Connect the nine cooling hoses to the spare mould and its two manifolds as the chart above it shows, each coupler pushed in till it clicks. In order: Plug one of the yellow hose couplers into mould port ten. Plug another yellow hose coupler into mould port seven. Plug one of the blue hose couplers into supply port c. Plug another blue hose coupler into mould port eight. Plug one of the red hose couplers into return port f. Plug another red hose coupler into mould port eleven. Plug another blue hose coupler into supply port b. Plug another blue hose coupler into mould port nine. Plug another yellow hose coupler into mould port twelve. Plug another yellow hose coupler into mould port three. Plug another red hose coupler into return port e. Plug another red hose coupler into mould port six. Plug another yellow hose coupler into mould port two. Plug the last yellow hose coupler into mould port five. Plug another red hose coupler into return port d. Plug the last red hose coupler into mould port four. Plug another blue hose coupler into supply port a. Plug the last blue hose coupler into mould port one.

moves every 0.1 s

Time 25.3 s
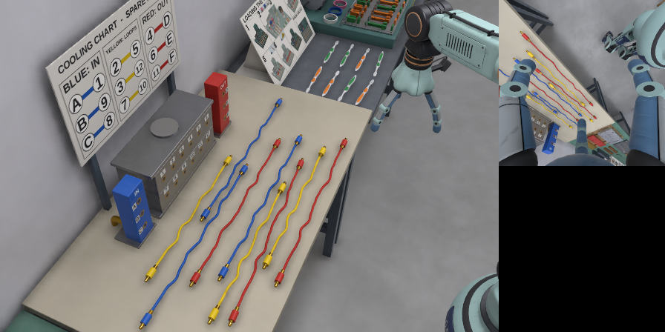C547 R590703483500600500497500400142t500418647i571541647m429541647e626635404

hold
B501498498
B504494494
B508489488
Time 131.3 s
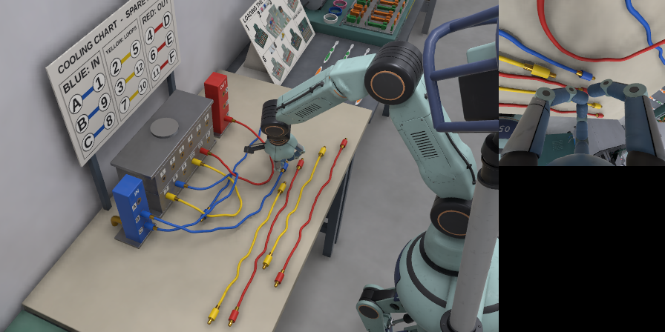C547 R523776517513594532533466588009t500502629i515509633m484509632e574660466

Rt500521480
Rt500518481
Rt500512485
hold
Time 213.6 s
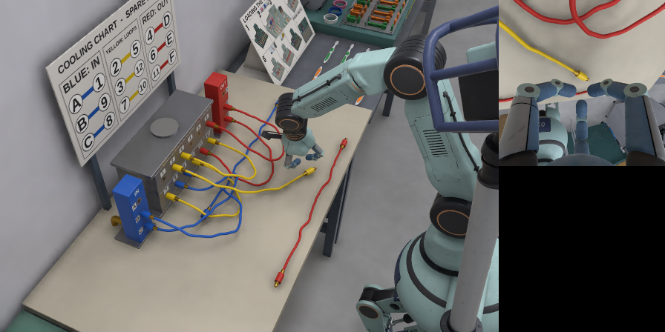C547 R538772514520594528569466564020t500482633i516509633m484509632e581655464

R506518501500507500500
hold
R500500500
R500500500500500500500
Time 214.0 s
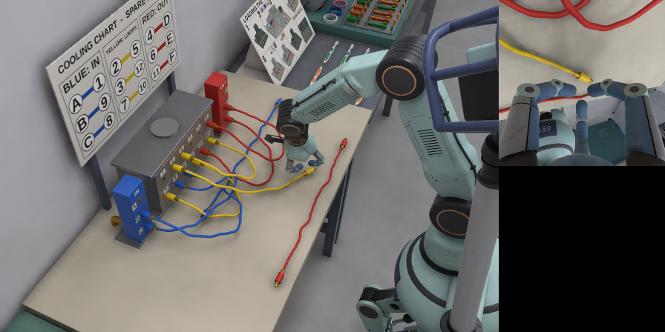C547 R539776515522594527573466559020t500482633i516509633m484509632e579657466

Rt500504504
Rt500513504
Rt500519496
Rt500524484
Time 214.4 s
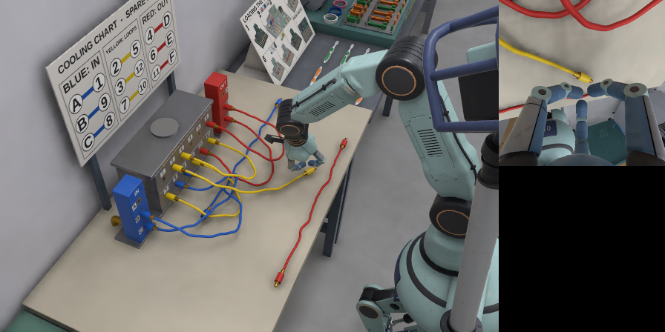C547 R539776515522594527573466559012t500494635i516509633m484509632e579657466

Rt500524482
Rt500521480
Rt500518480
Rt500512484
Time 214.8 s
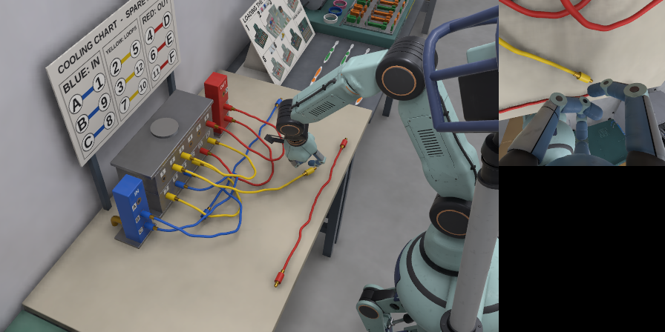C547 R539776515522594527573466559024t500524608i516509633m484509632e579657466

Rt500507491
hold
hold
R499511501502500502500
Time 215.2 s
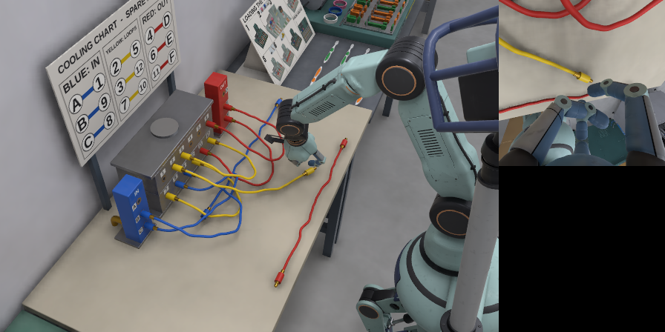C547 R539777515522594527573466559027t500529602i516509633m484509632e579657466

R498521503504500504500
R498524503503499504500
R499524501502499503500t500500499
R499521500502500502500
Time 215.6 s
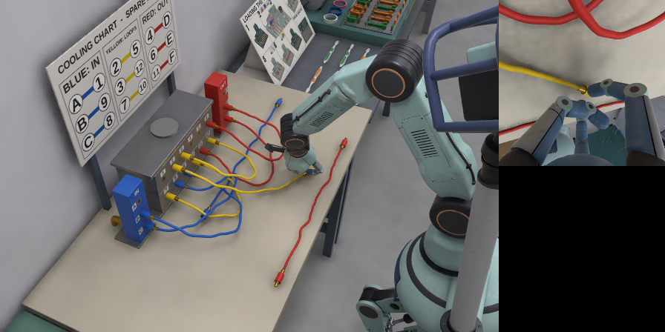C547 R538786516517593531574467558027t500529602i516509633m484509632e575660468

R500516500
R500512500
R500507500
R500504500t500500501
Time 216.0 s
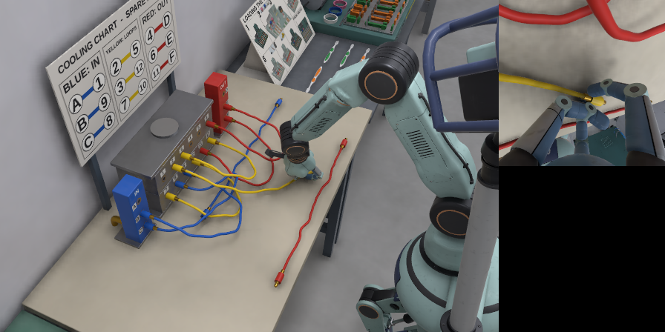C547 R538792516517593532575467558027t500529601i516509633m484509632e572663470

hold
hold
hold
Ri491495502m509495502
Rt500500499i486492490m514492490
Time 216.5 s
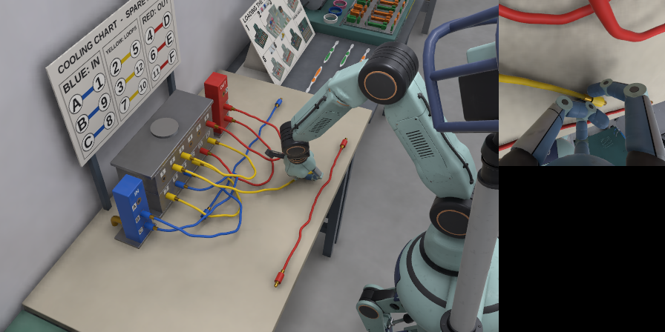C547 R538792516517593532575467558026t500528602i516509633m484509633e572663470

Ri485492488m515492488
Ri485493487m515493487
Ri484497487m516496487
Ri482500486m517500486
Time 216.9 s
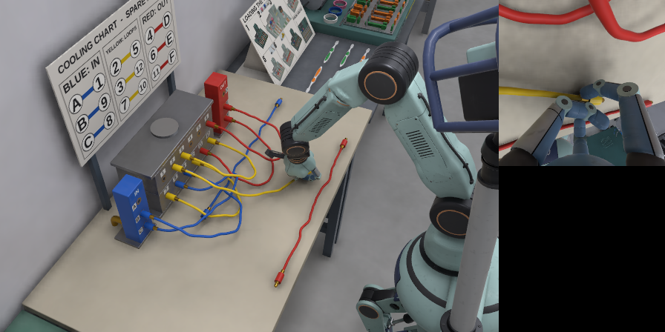C547 R538792516517593532575467558016t500529601i510500628m490501628e572663470

Rt500500501i482502486m518501486
Ri482502487
hold
hold
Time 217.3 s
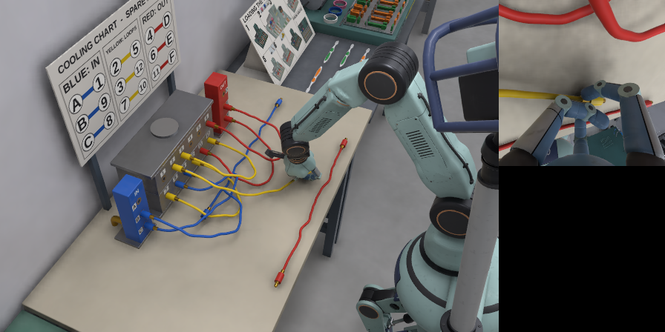C547 R538792516517593532575467558016t500529602i510502627m490502627e572663470

R499487497498499497500
R498473495497498493500
R495462494498495491500
R490455495499490490500
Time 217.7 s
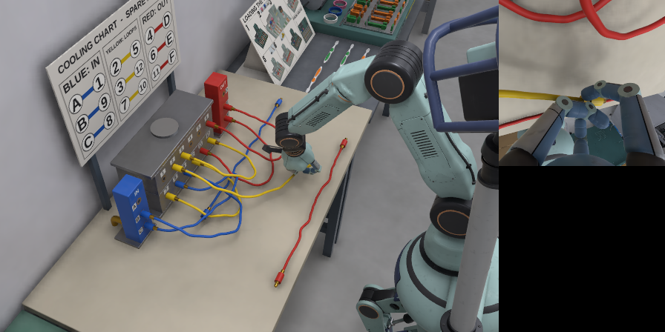C547 R538782514523592530569463562016t500529602i510502627m490503627e575660467

R484449498501484490500
R478448501503480491500
R475454503505477494500
R474461504505475496500
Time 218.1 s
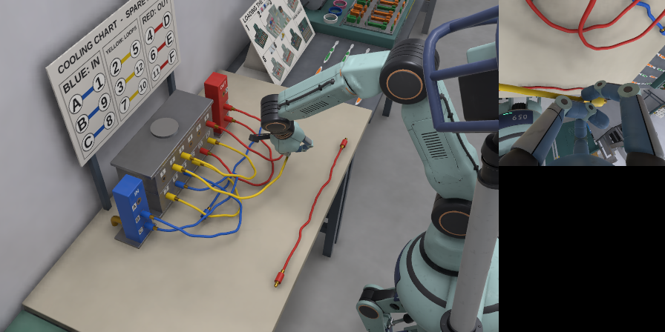C547 R529760514523588541544453576016t500529602i510502627m490503627e580655461

R475470504504474498500
R475478503503473499500
R476485502503473499500
R477491502501473500500
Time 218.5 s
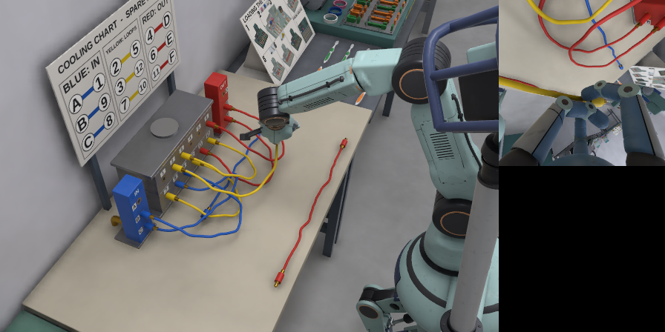C547 R517749516506585552510448585016t500529602i510502627m490503627e584652457

R478495502500473500500
R479498502499473501500
R479501501498473501500
R479503501498473500500
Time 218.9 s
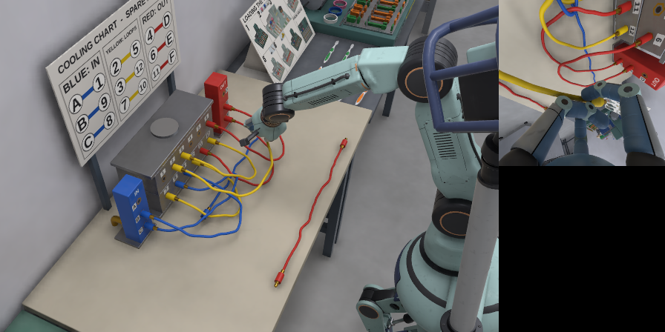C547 R507748516485586549475449582016t500529602i510502627m490503627e586651457

R479504502498473499500
R478504503498473499500
R477503505497473499500
R474502506497472498500
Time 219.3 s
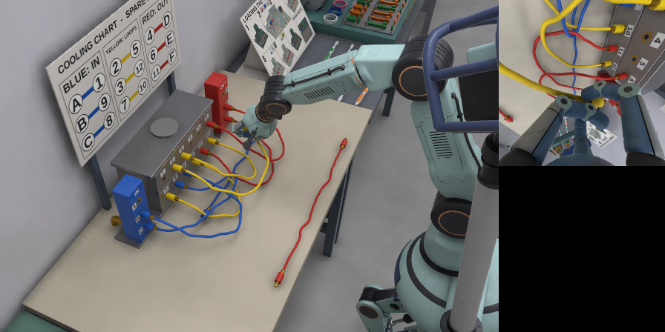C547 R497750517470588536443453567016t500529602i510503627m490503627e584653460

R471504509496473496500
R468507512496475495500
R466516514496479495500
R468525514497484496500
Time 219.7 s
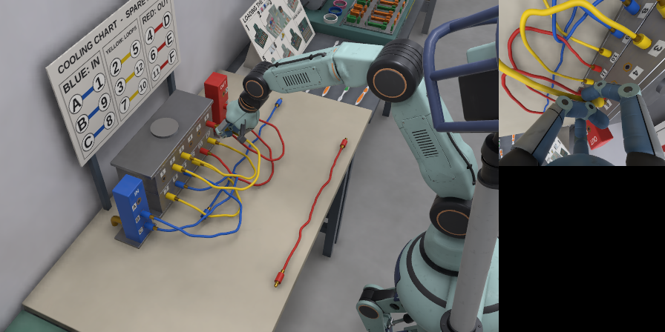C547 R483754521466592519420461545016t500529602i510503627m490503627e573661469

R476528510498491497500
R486524506499496499500
R494513503
hold
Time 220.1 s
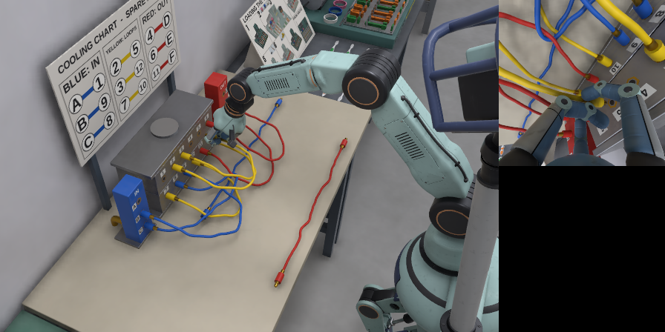C547 R476764524467593514415464538016t500529602i510503627m490503627e565670474

hold
hold
R496500499
R492500499
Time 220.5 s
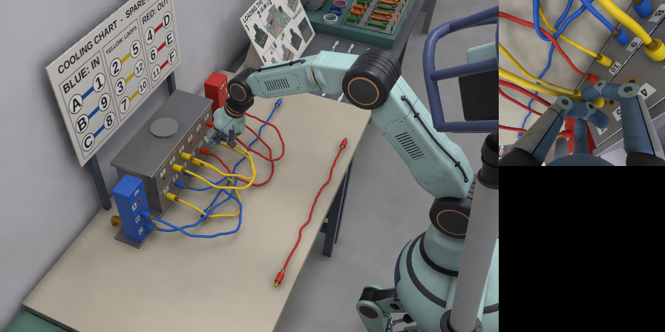C547 R475764524467593514415464538016t500529602i510503627m490503627e564670474

R491499500
R493499502
R496499502
hold
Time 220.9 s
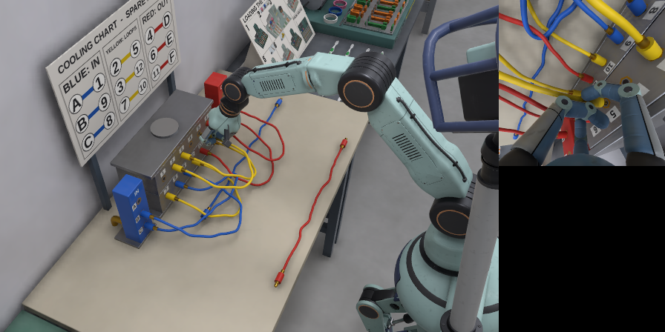C547 R472763524467593514415464538016t500529602i510503627m490503627e563672475

hold
hold
R499501501
R498502502
R497503503
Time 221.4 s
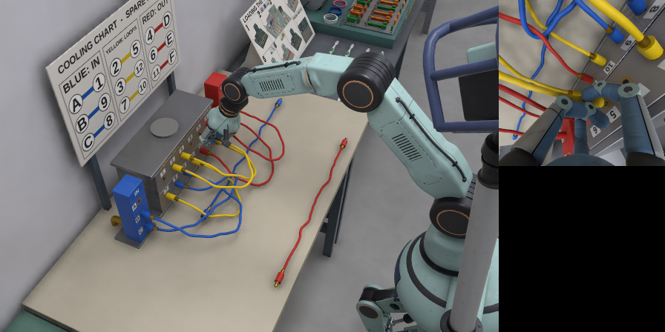C547 R472764525467593514415464538016t500529602i510503627m490503627e562673475

R497503504
R497502504
R497501503
R496501502
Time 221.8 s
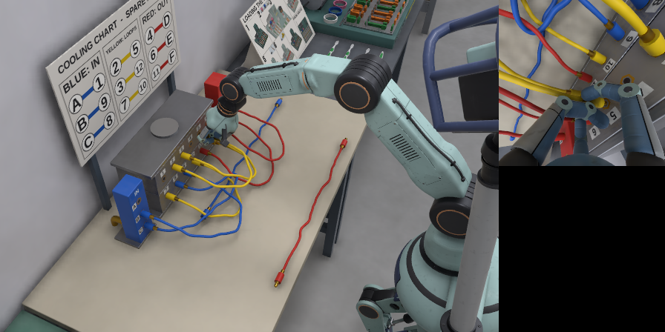C547 R470765526467593514415464538016t500529602i510502627m490503627e561675476

R496500501
R496499501
R496499501
R496500502
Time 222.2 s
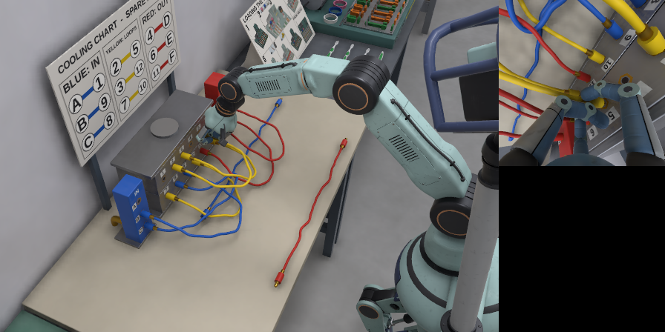C547 R469765527467593514415464538016t500529602i510502627m490502627e560676477

R495500502
R494500502501500500500
R493501502
R492501503
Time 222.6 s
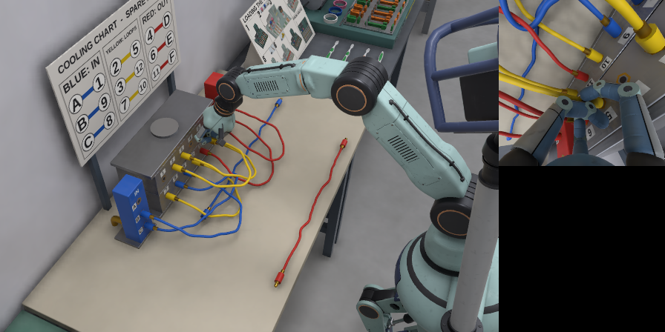C547 R468765527467593515415464538015t500529602i510501626m490501625e559677477

R491500504
R491500504
R491500503
R499501500
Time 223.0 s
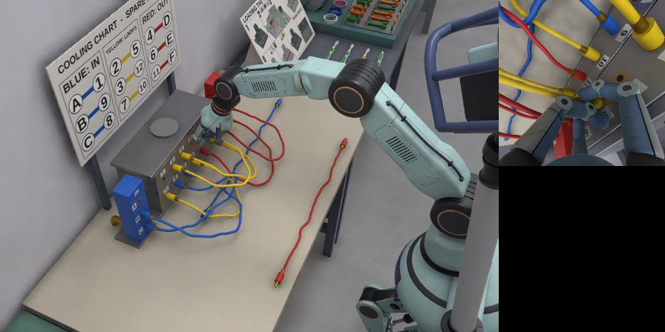C547 R466765528467593515415464538016t500529602i509499625m490499624e558679478

R500501500
hold
hold
hold
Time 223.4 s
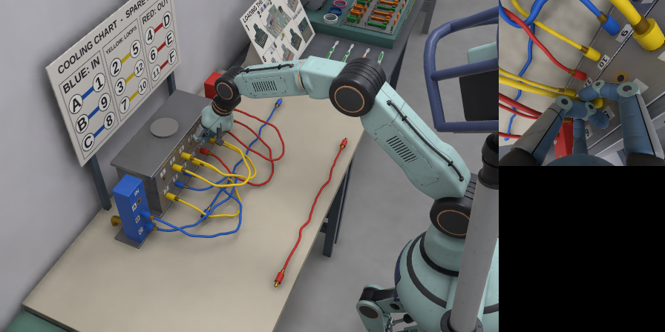C547 R467765528467593515415463538015t500529602i509500625m490500625e559678477

hold
R503501498
R507501495
R507501496
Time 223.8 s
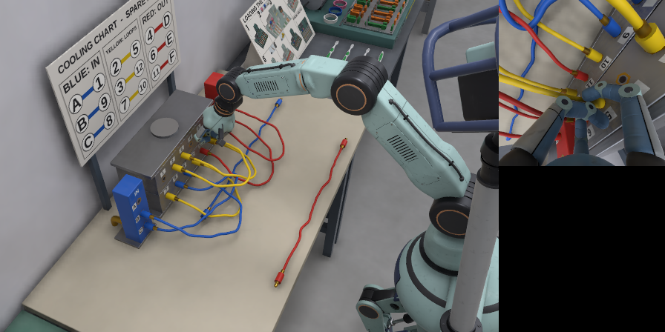C547 R468765527467593515415463538016t500529602i509504627m490504627e560676477

hold
hold
hold
Ri510506502m490506502
Ri516509510m484509510
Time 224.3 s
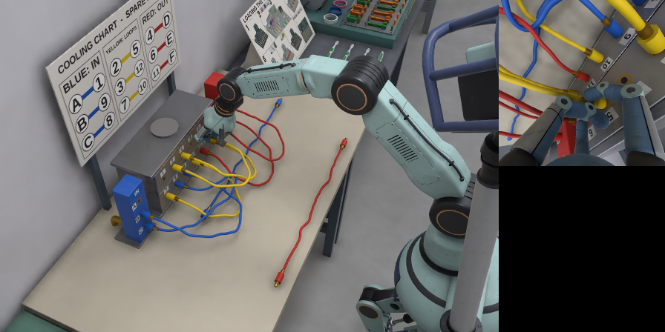C547 R469765527467593515415464538022t500529602i512508628m488508628e560676477

Ri517509509m483509509
Rt500500499i507503506m493503506
Ri498499504m501498504
Ri495497504m507493503
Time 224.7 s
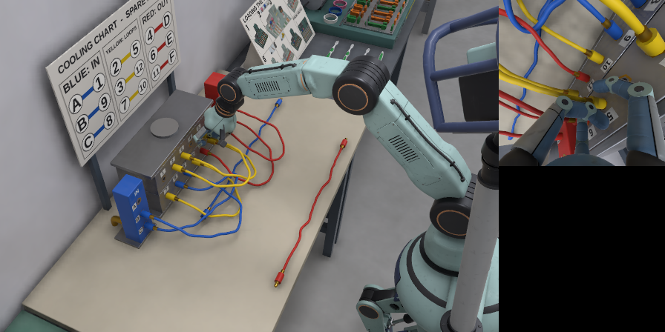C547 R469765526467593516415464538035t500529601i522513638m480512637e560675476

Ri497498504m507493502
Ri500500504m507492502
Rt500500501m501499504
Ri500500503m497503505
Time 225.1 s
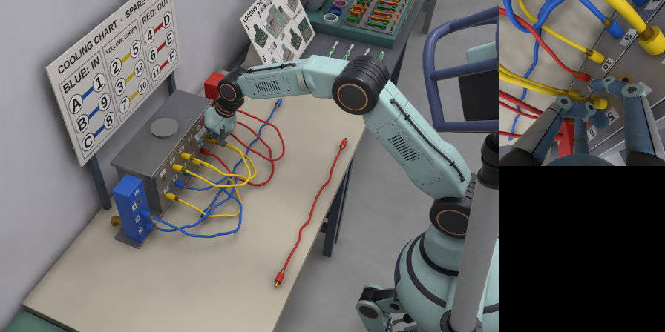C547 R469765527467593515415464538029t500529602i522512643m486506641e560676477

Ri499500503m494506506
Ri498499503
R502498500t500489512i493497492m502500493
R514487500t500462528i495497487m502499487
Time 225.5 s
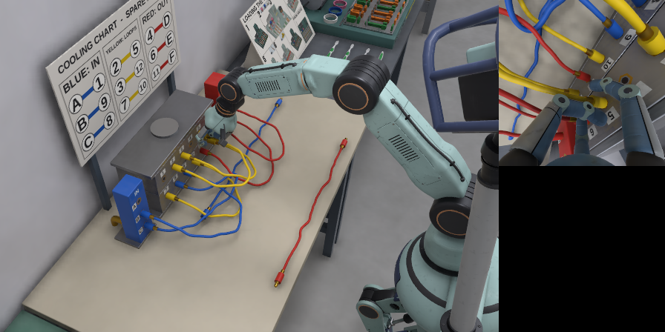C547 R469765527467593515415464538029t500527605i519511644m483510644e560675476

R530477500t500457527m502499487
R547478502500501499500t500467517m499501495
R558486505499505499500t500484506
R562494506499513499500
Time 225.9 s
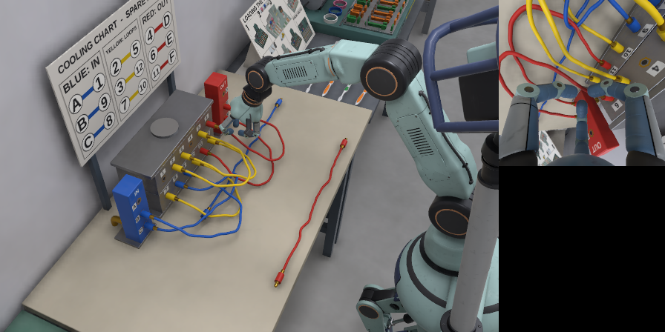C547 R491756528468593517417464543019t500483632i516509632m484509632e573663473

R562499506500522499500
R559501507500527499500
R556502509499529499500
R553504509499530499500
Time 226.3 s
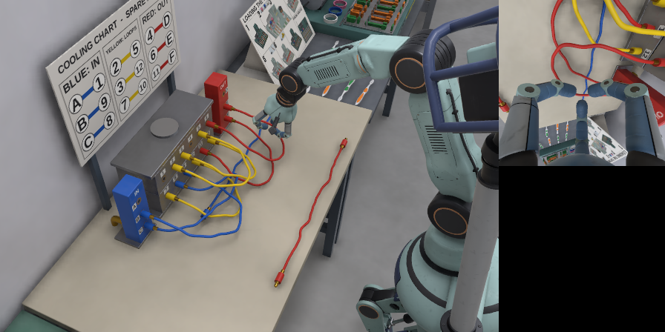C547 R514756532475593526437464568020t500482633i516509632m484509633e586654467

R550506508500530498500
R550506508500530498500
R549506509499530499500
R549508510499531499500
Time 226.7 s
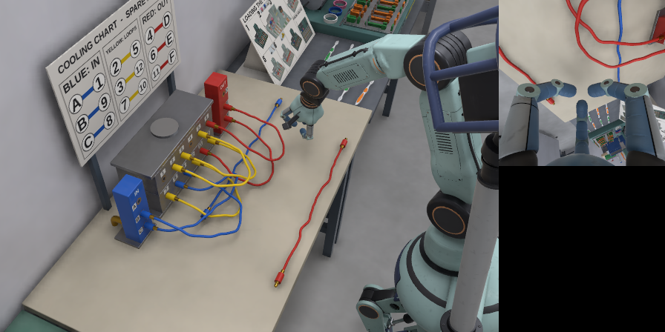C547 R538759536491594533477466591020t500482633i516509632m484509633e592650464

R549510510500530499500
R551512510500530499500
R551514509500529499500
R548519508500527499500
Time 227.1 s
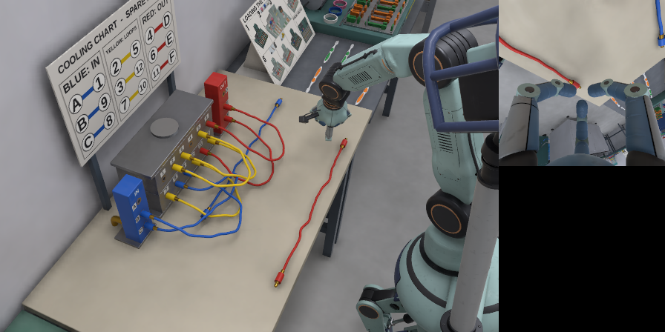C547 R558764540504594534513466593020t500482633i516509632m484509633e595650465

R543524508500524499500
R529526506500517499500
R518525504500510499500
R508516502500505499500
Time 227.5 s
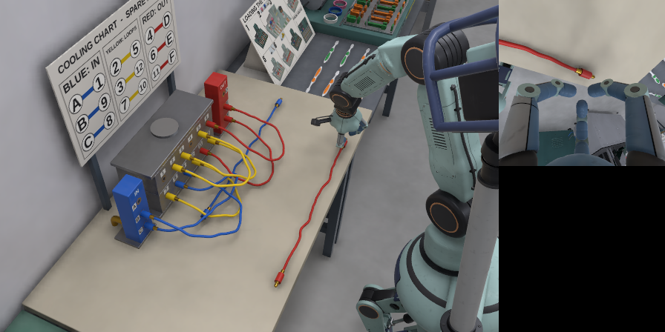C547 R573776543514594531537466586020t500482633i516509632m484509633e593652472

hold
hold
hold
Rt500504504
Rt500513504
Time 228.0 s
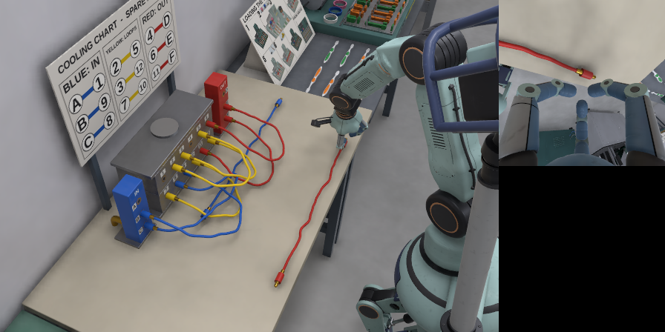C547 R573776543515594531538466586019t500483634i516509632m484509633e593653473

Rt500519496
Rt500524484
Rt500524482
Rt500521480
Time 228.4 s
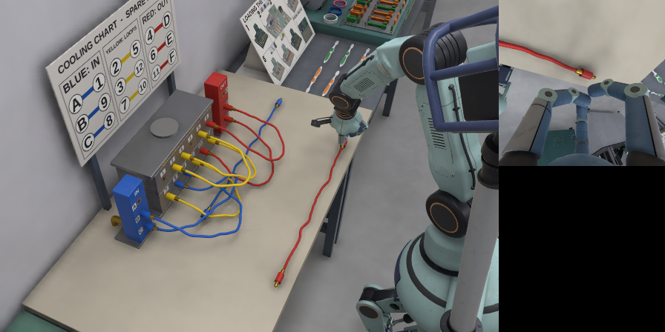C547 R573776543515594531538466586014t500509623i516509632m484509633e593653473

Rt500518480
Rt500512484
hold
hold
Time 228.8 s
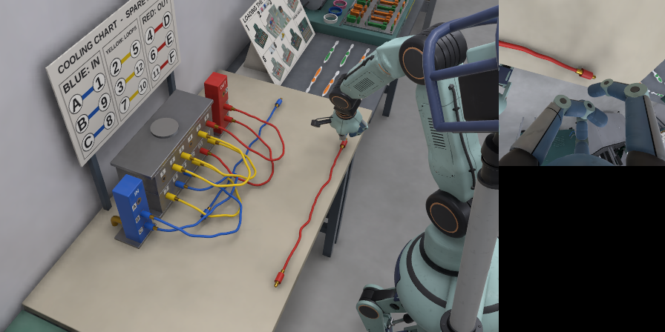C547 R573776543515594531538466586026t500528603i516509632m484509633e593653473

R498512502500500501500
R496523504
R496527504t500500501
R496525502500500501500
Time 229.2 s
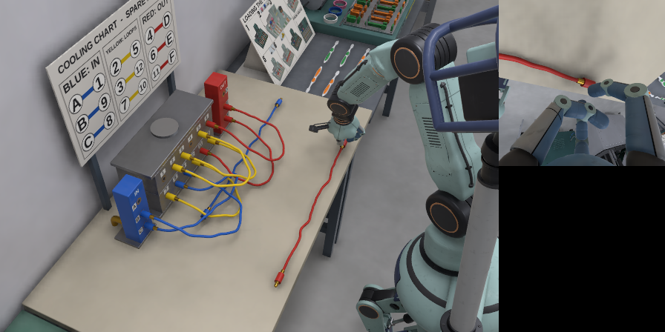C547 R571784544514594531538466586027t500528602i516509632m484509633e589657478

R498522500
R500517499t500500499
R500512500t500500498
R500507500
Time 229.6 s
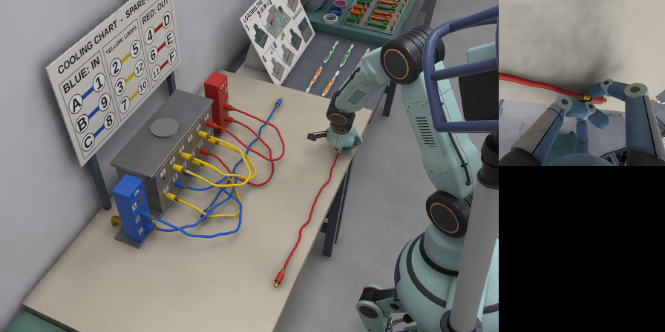C547 R571792544513594531539467586027t500528602i516509632m484509633e586660483

R500503500
Rt500500501
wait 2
Ri491495502m509495502
Ri486492490m514492490
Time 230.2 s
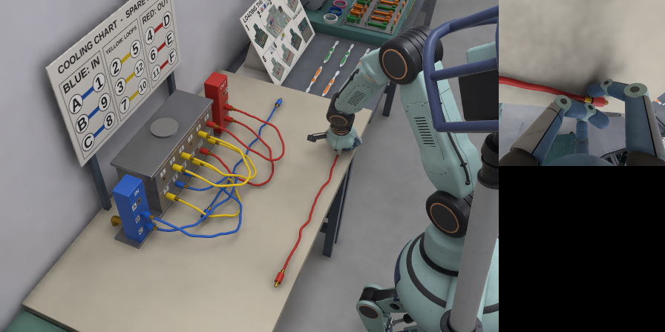C547 R571792544513594531539467586025t500528602i515508633m485509633e585661483

Ri485492488m515491488
Rt500500499i485492487m514492487
Ri484496487m515495487
Ri483500486m517498486
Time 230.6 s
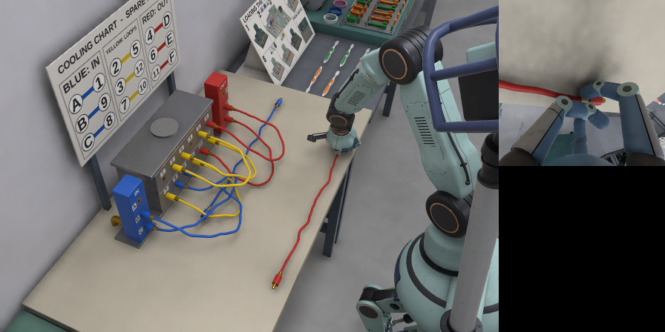C547 R571793544513594531539467586016t500528601i510500628m490501628e585661483

Ri482502487m517500487
hold
Rt500500501
hold
hold
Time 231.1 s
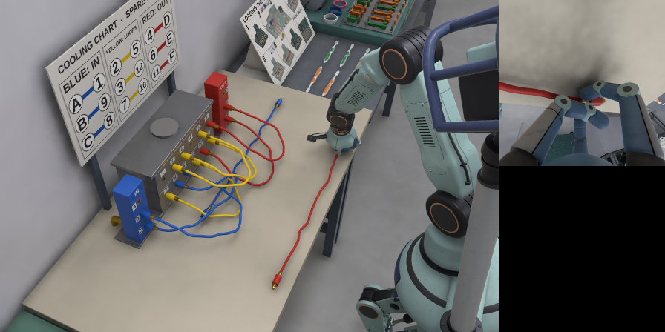C547 R571793544513594531539467586016t500528602i509501627m490502627e585661483

R497488502501499499500
R494474505502498499500
R487465510503496499500
R479461515503493498500
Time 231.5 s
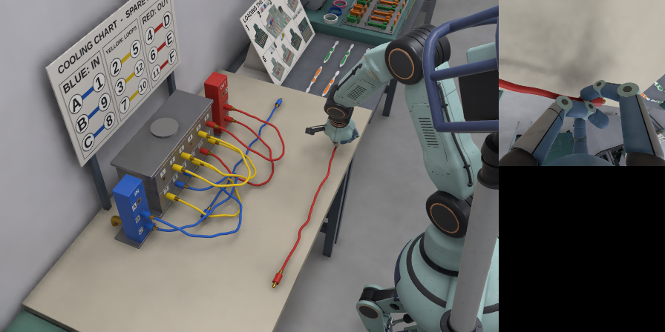C547 R568783547513593534535464586015t500528602i509501627m490502627e588657478

R470459520503490498500
R464462524503488499500
R462464528503487499500
R462466529503487499500
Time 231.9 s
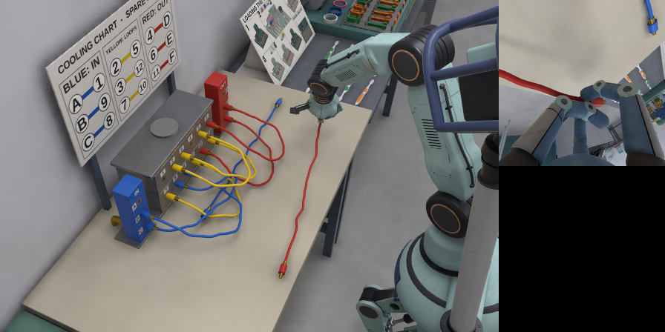C547 R553766557509591540519459589016t500528602i509501627m490502627e588656476

R461468529503486500500
R460470528502485500500
R459470526502484500500
R457471524502481501500
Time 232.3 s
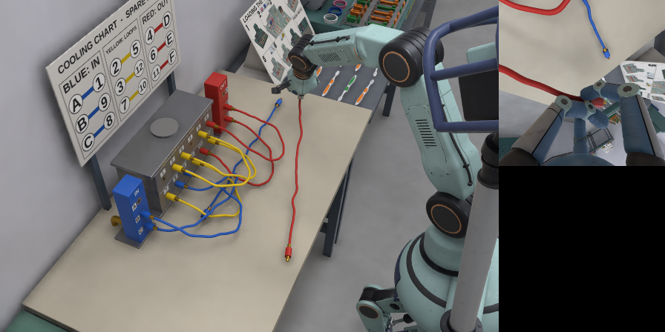C547 R535752569500590544499456590015t500528602i509501627m490502627e584660479

R455473519501477501500
R456475511501474501500
R462483499500473501500
R468489489500473500500
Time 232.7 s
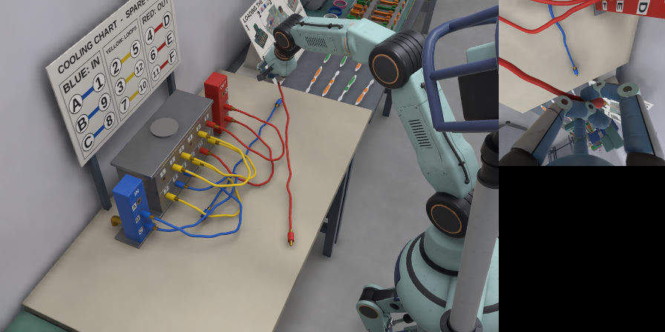C547 R515742573484590541466456583016t500528602i509501627m490502627e580664483

R473496481499473500500
R476501476498473499500
R477506475497472498500
R476512478497473498500
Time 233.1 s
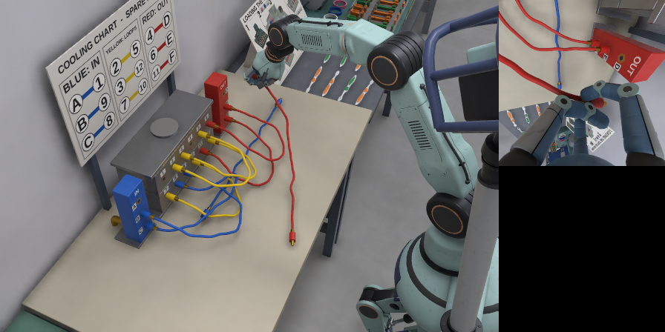C547 R505741565472591531438458567016t500528602i509502627m490502627e579664482

R476522490497478498500
R478531502497484497500
R482532506498491498500
R487526505499496499500
